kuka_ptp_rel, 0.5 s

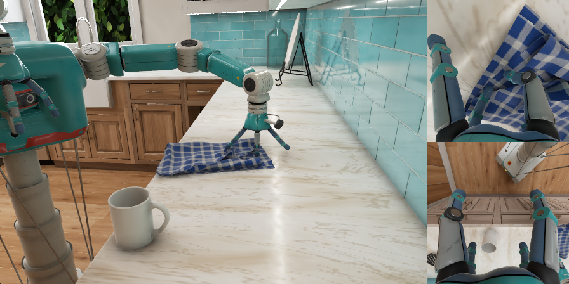R joints 106 28 -69 84 107 -97 -10, 419 1 233, 0 0 -100, 0 100 0, 126, tips 0 -73 123, 72 0 123, 0 72 123, -72 0 123. L joints 61 80 -73 62 -80 76 -49, 467 614 16, 0 0 -100, 73 -68 0, 30, tips 0 22 123, 95 0 110, 0 -21 123, -94 0 111. Torso joints 478. Camera 1141 -23 401, -77 53 -36, 58 81 -3

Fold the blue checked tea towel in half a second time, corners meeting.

R: PTP_REL {A1 0.00, A2 -0.03, A3 -0.01, A4 -0.05, A5 0.00, A6 -0.01, A7 -0.03}
L: PTP_REL {A1 -0.84, A2 0.77, A3 0.05, A4 0.50, A5 0.33, A6 -0.59, A7 -0.48}
L: GRIP(30.5)
L: SET_thumb({thumb_x 0.0, thumb_y -1.0, thumb_z -1.0})
